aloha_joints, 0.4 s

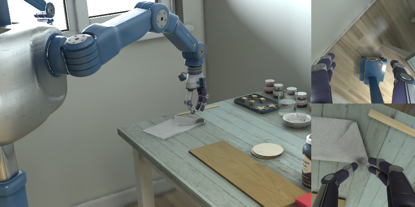R joints 106 20 54 -6 -50 10, 649 -402 65, 0 1 -100, 91 -42 0, 24, tips 0 -21 146, 12 20 147, -12 20 147. L joints 128 0 66 0 -60 90, 659 225 229, 0 0 -100, 0 -100 0, 126, tips 0 75 145, 12 -74 147, -12 -74 147. Torso joints 728. Camera -1117 -874 759, 88 32 -34, 31 -95 -8
[2.226, 0.000, 1.160, -0.002, -1.050, 1.573, 1.00, 0.000, 0.075, 0.145, 0.012, -0.074, 0.147, -0.012, -0.074, 0.147, 1.852, 0.341, 0.942, -0.104, -0.877, 0.171, 0.19, 0.000, -0.021, 0.146, 0.012, 0.020, 0.147, -0.012, 0.020, 0.147, 0.728]

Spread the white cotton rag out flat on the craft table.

[2.227, 0.000, 1.162, -0.001, -1.048, 1.573, 1.00, 0.000, 0.075, 0.145, 0.012, -0.074, 0.147, -0.012, -0.074, 0.147, 1.941, 0.284, 1.113, -0.120, -0.800, 0.821, 0.21, 0.000, -0.022, 0.146, 0.012, 0.022, 0.146, -0.012, 0.022, 0.147, 0.728]
